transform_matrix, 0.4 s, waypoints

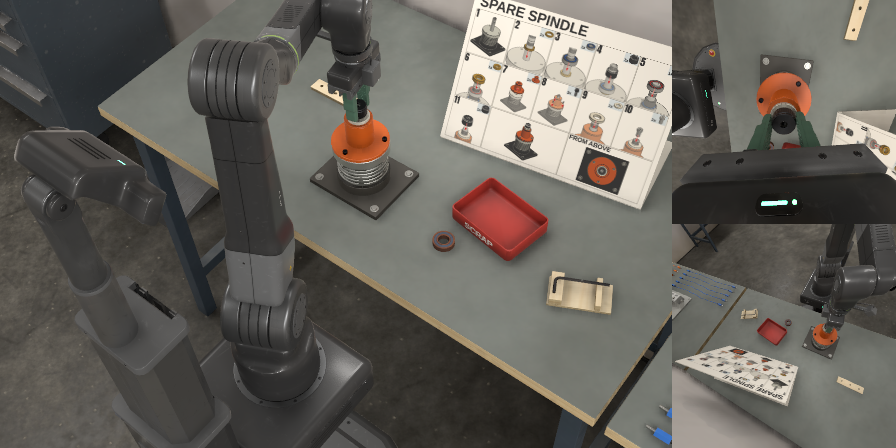R 464 128 201, 0 0 -100, 98 19 0, 34. Base. Camera -405 -671 1349, 43 45 -78, 64 -77 -9
matrix: -0.188 0.982 -0.001 0.464 0.982 0.188 -0.002 0.128 -0.002 -0.001 -1.000 0.201; gripper: 0.034
base: 0.000 0.000 0.000

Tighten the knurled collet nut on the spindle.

matrix: 0.367 0.930 0.002 0.464 0.930 -0.367 -0.002 0.128 -0.001 0.003 -1.000 0.201; gripper: 0.001
